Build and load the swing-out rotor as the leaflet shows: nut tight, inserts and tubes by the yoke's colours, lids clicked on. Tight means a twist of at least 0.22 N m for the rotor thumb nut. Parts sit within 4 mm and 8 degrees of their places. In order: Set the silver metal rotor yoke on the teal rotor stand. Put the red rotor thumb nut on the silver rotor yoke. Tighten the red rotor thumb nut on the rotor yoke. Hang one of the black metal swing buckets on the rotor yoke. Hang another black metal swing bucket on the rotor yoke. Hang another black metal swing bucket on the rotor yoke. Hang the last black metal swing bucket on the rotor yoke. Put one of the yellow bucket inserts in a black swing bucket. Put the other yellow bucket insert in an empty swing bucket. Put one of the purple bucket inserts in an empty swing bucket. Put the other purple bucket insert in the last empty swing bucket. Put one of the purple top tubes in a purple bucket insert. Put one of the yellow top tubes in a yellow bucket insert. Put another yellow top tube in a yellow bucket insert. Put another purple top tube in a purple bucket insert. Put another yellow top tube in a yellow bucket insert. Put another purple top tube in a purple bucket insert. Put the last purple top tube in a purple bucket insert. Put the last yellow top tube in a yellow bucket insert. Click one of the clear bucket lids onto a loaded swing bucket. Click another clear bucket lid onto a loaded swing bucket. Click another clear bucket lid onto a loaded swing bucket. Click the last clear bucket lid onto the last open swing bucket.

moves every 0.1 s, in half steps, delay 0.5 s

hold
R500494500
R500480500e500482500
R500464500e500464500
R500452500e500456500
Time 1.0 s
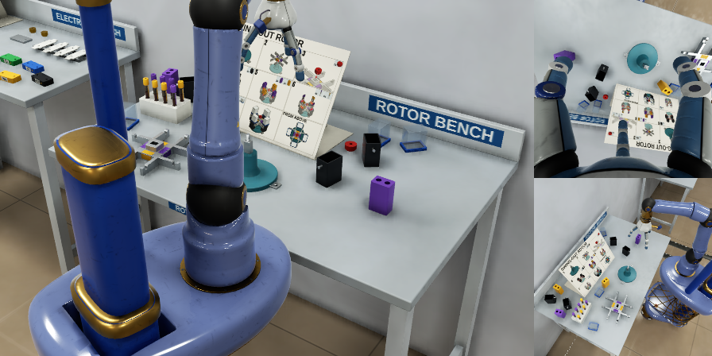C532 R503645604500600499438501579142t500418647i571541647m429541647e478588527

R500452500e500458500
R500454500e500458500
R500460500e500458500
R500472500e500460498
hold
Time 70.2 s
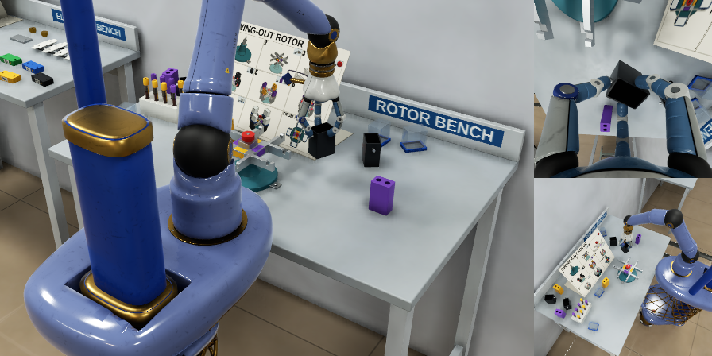C532 R528693623500600500588499548041t500471646i525514646m474514646e479587576

R434498546500570502500i486495495m514495495
R452512533500560500500
R471520519500544500500t500505498i485495495m515496495
R488522509500528500500
R498516500500516502500i485496494
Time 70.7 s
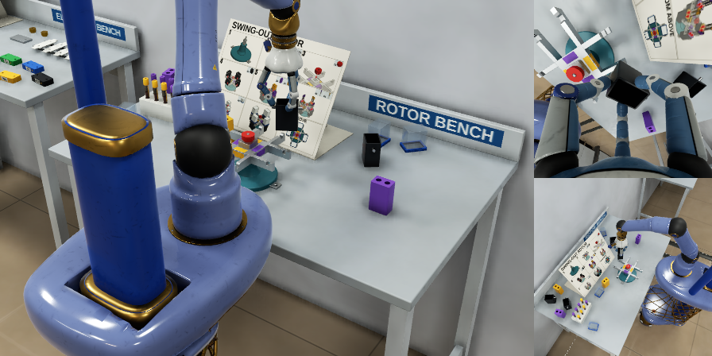C532 R504683639500600500598500478041t500472646i525513646m474514646e461587578

Rm515496494
R500500500
Rm516497494
hold
Rm515497495
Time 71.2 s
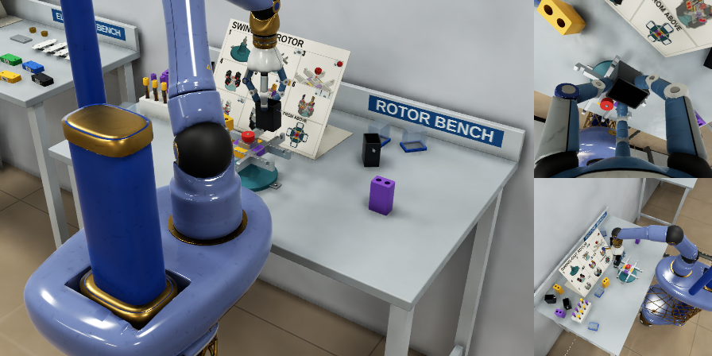C532 R497688644500600499583499444039t500474645i525513646m474513646e456591583

Rt500504499i484497495
hold
Ri484497494
R502500498500502500500i483496494
R503504497500504498500t500503499m515497495
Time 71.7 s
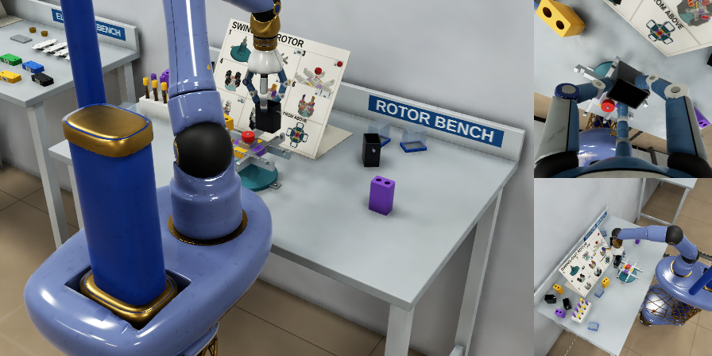C532 R497688644500600499583500444039t500475645i525513646m475514646e456591583

R503508497500506498500
R503512497502504500500i484497494
R503512497
R502510498500502500500
R500508500t500502499
hold
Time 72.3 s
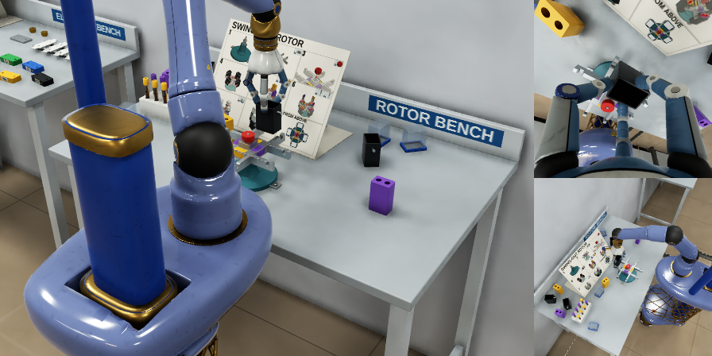C532 R498689644500600499581499442039t500475645i525514646m475514646e456592583

Rm516498494
R500498498
hold
Rt500502500
R500506500i483498494
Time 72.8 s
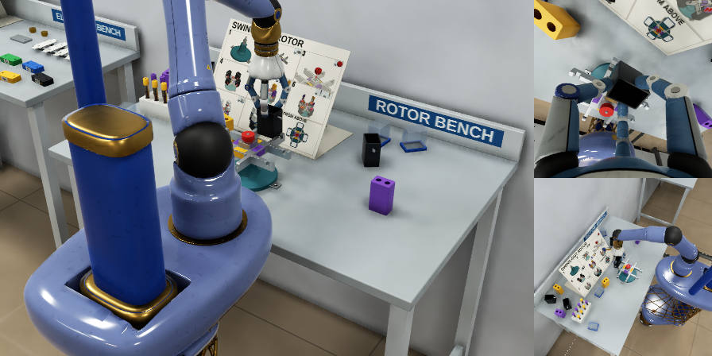C532 R498692644500600500580500440039t500474645i525514646m474514646e456592584

R500516500m516498495
R500530500
R500540500t500501499
R500542500
R502536500
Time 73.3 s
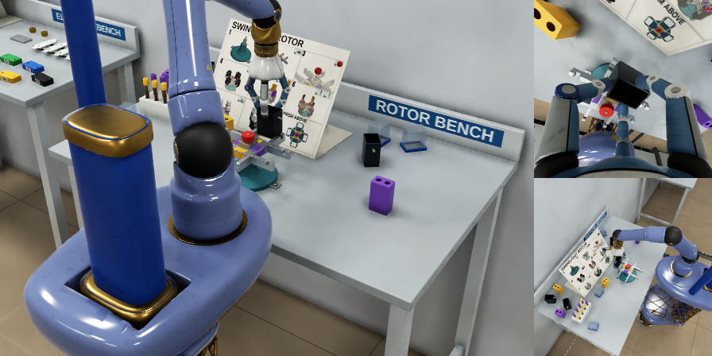C532 R498692644500600500580500440040t500474645i525514646m475515646e456592584

R500526498t500501500i492499498m508499498
R500516498t500500501i499500500m501500500
R500508500t500499500i501500500m499500500
Rt500498500i501501500m499501500
Rt500497500i501501500m498501500
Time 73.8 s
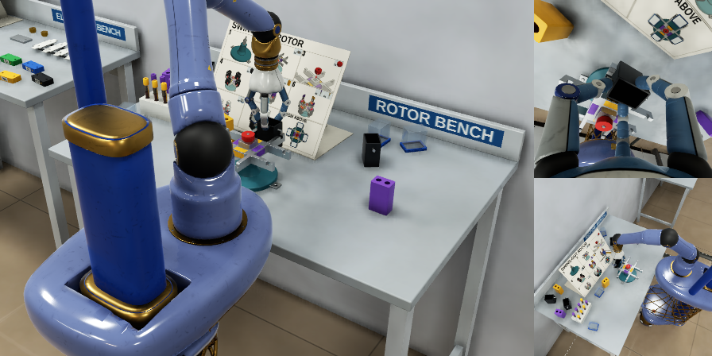C532 R498702644500600500580500440040t500474645i525514646m474515646e457596588

Rt500497500i502502500m498502500
Rt500491501i506505500m493504500
Rt500491501i506504500m495503500
hold
Rt500496500
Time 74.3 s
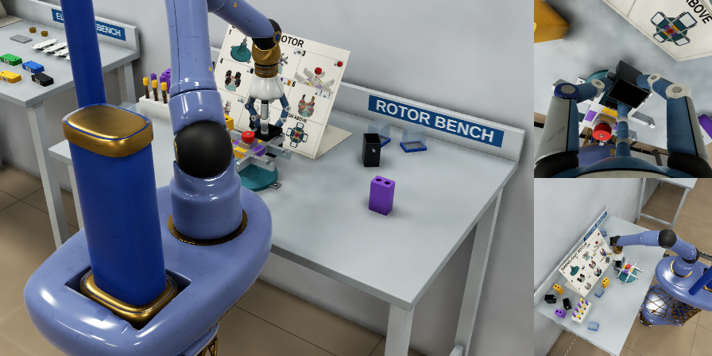C532 R498705644500600500580500440044t500472645i527515647m472516646e457597589

R500492500t500498500
R500480500
R514462499500494500500e502490489
R536448498500484500500e514486489
R564454500500472500500
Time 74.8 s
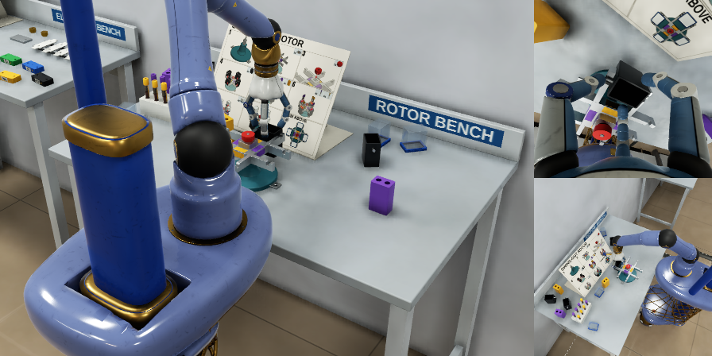C532 R498705644500600500580500440060t500463646i533519647m467519647e457597589

R590472500500462500500
R602488499500458500500
R604494499500456500500
R604496499500456498500
R604498499500456498500
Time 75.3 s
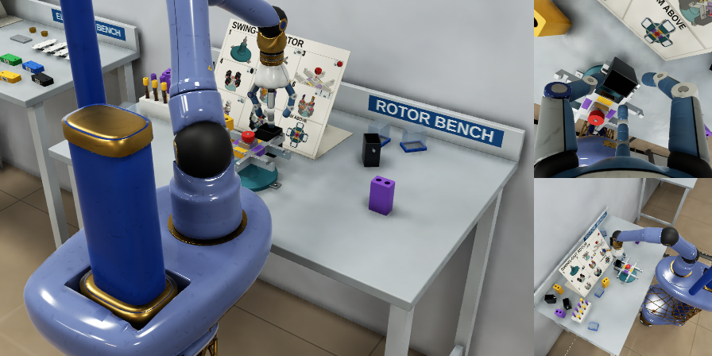C532 R503696644500600500585500447061t500462646i534520647m467519647e458595587

R606498499502454500500
R606498499502454500500
R604502499502454500500
R602508497502452498500
R588518499502454498500
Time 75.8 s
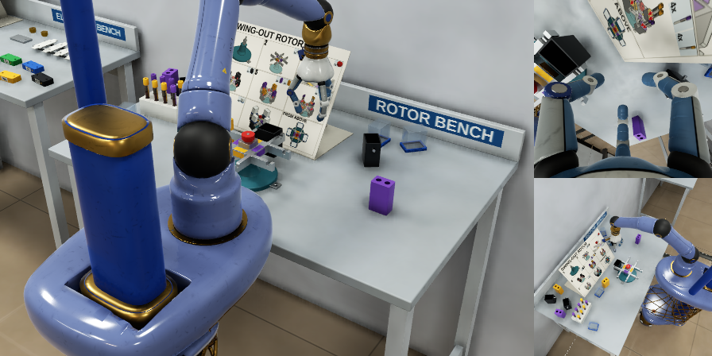C532 R531693643500600499599500486061t500462646i534520647m467519647e476598590

R566530500502458500500
R541534499502468500500
R518528500502480498500
R504516501
R500506500500498500500
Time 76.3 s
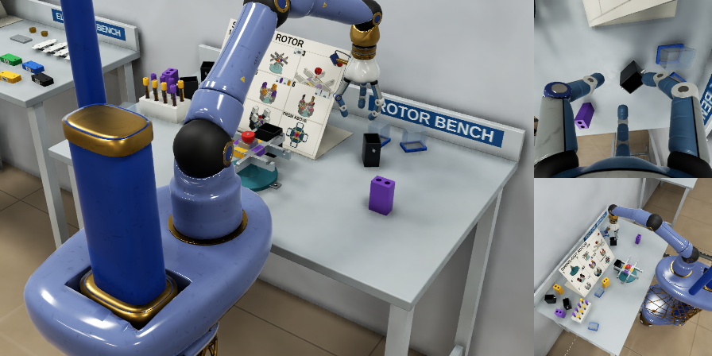C532 R561695643500600500594500534061t500462646i534520647m467519647e501611593

hold
hold
hold
R498508500
R498520498
